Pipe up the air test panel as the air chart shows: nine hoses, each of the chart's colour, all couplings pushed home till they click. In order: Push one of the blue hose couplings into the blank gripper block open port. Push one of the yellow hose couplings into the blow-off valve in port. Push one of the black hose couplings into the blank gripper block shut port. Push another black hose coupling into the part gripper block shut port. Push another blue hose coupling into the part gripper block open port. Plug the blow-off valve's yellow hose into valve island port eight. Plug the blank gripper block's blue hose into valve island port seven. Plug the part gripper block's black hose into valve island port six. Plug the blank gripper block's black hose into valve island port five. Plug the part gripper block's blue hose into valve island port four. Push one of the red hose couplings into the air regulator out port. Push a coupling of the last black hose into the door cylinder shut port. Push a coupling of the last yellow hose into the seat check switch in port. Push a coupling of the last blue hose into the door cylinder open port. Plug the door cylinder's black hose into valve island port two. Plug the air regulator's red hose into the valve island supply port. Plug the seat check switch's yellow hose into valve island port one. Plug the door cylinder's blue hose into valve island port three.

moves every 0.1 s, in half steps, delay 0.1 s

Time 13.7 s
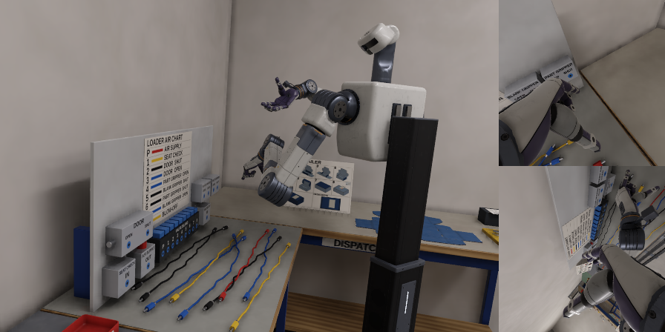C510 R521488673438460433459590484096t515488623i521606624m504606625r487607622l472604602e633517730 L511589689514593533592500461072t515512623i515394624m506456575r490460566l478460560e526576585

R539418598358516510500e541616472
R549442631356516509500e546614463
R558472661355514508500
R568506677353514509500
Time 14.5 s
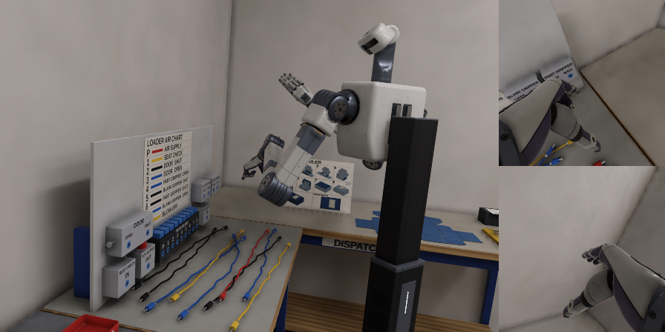C510 R546484735447459574442453433096t515488623i521606624m504606625r487607622l472604602e652558714 L511589689514593533592500461072t515512623i515394624m506456575r490460566l478460560e526576585

R625662639367524524500e566572419
R636674615373530529500e564562418
R648680593380536533500e566552416
R659676571388542537500e563542417
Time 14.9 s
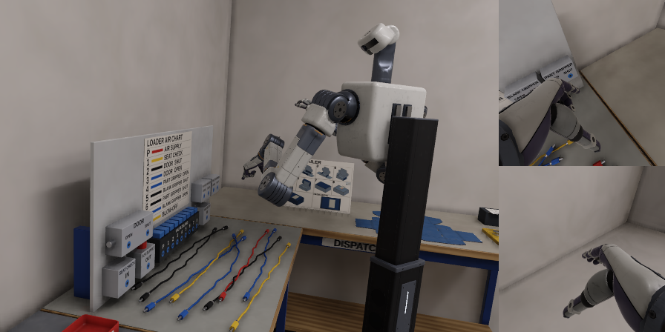C510 R576524764463536586454413517096t515488623i521606624m504606625r487607622l472604602e670574695 L511589689514593533592500461072t515512623i515394624m506456575r490460566l478460560e526576585

R668668552396550539500e560534420
R672656532406556540500e557524423
R674644512417562539500e555518426
R671628493427564537500e552512429
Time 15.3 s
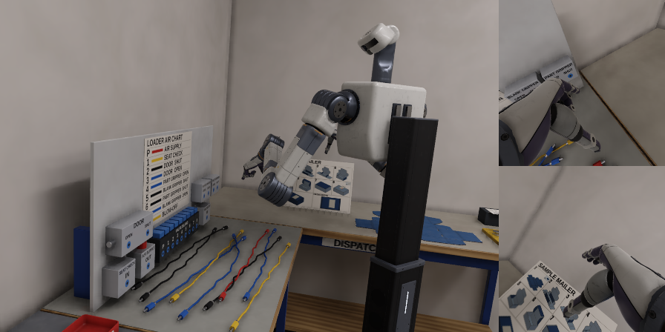C510 R606554770472573562490433574096t515488623i521606624m504606625r487607622l472604602e679579683 L511589689514593533592500461072t515512623i515394624m506456575r490460566l478460560e526576585

R662610480440564532500e547508435
R651594471448564529500e544502441
R642582463455562524500e540498445
R626566459462556519500e537494452
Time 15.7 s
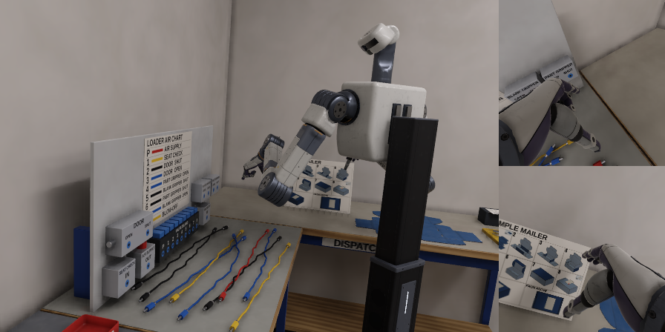C510 R641577763474588539543474587096t515488623i521606624m504606625r487607622l472604602e692580666 L511589689514593533592500461072t515512623i515394624m506456575r490460566l478460560e526576585

R612554457468552515500e531494458
R597540460475546510500e528494466
R581530462481538507500e524494470
R563522468486530507500e520494477
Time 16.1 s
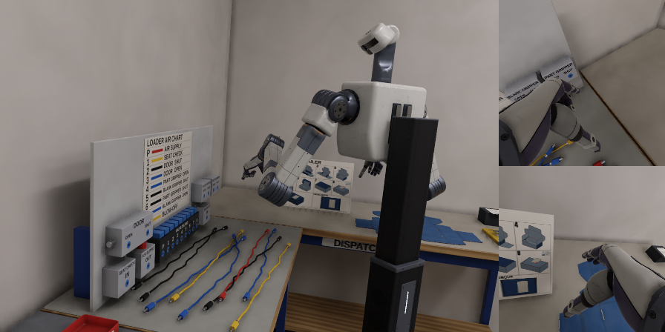C510 R659586755476592531568493573096t515488623i521606624m504606625r487607622l472604602e696579660 L511589689514593533592500461072t515512623i515394624m506456575r490460566l478460560e526576585

R545516476490524505500e515494483
R530510484493516502500e509496492
R514504493
R504502498497502500500
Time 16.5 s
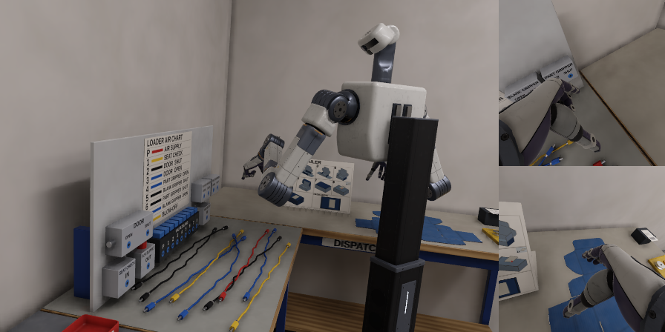C510 R667589750477593528578500563096t515488623i521606624m504606625r487607622l472604602e699578656 L511589689514593533592500461072t515512623i515394624m506456575r490460566l478460560e526576585

hold
hold
hold
Ri499500500m500493500r500498500
Ri497500500m500467494r500480501l501492504
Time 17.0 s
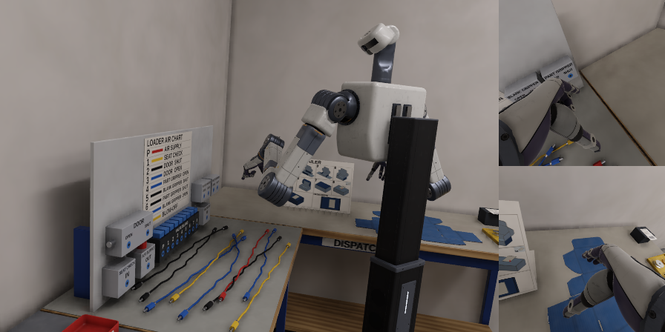C510 R667589750477593528578500562096t515488623i521606624m504606625r487607622l472604602e699578656 L511589689514593533592500461072t515512623i515394624m506456575r490460566l478460560e526576586

Ri495500500m501445473r501448487l503463506
Ri495500500m502450457r502438457l507439486
Rm502474461r502460448l506448460
Rr502488462l504475456
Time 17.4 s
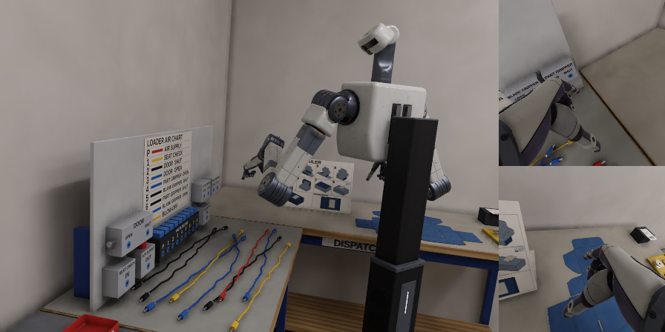C510 R667589750477593528578500562073t515488623i516605624m505547590r489544593l477551599e699578656 L511589689514593533592500461072t515512623i515394624m506456575r490460566l478460560e526576586

Rm500498493r501499488l500497475
Rm500499495r500500498l501500492
Rr500500497l500500495
Rr500500498l500500498
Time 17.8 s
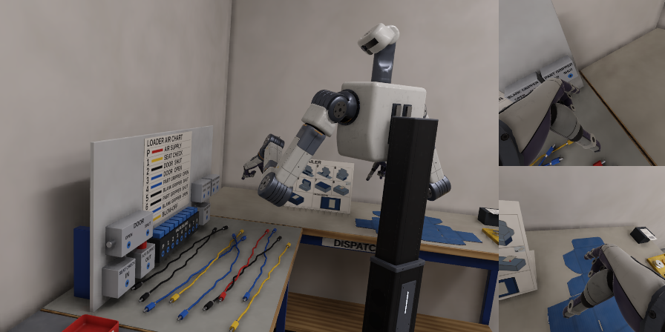C510 R667589750477593528578500562072t515488623i515605624m506543576r490540569l479539563e699578656 L511589689514593533592500461072t515512623i515394624m506456575r490460566l478460560e526576586

Rr500500498l500500498
Rr500500499l500500499
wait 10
L497504497t500499500i500501500
L481522488499502502500t500488502i500511502
L460548478496504502500t500488501i500513501
